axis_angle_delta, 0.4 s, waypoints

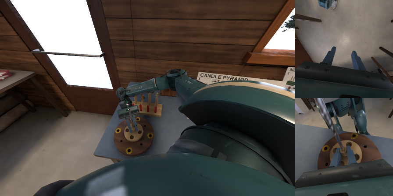R 336 -182 63, -76 30 -57, 37 93 0, 19. L 328 469 284, 0 -1 -100, -20 98 0, 50. Base. Head -43 43. Camera 90 -56 547, 53 -49 -69, -68 -73 0

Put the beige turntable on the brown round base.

right position: 0.1 -0.1 -0.5; rotation: -0.57 -0.58 0.58 0.1; gripper: 1.1
left position: 0.0 0.0 0.0
